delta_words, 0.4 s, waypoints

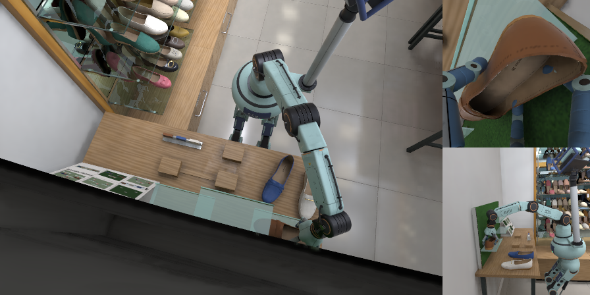R 288 1099 19, -21 96 -17, -16 -21 -97, 79, tips 0 -51 148, 35 29 147, -39 25 147. Base. Camera 1291, -1 94 34, 100 1 0

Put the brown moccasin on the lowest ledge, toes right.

R down 4 tipaway 0 close 14t500531494i494486499m512478495 B500500500
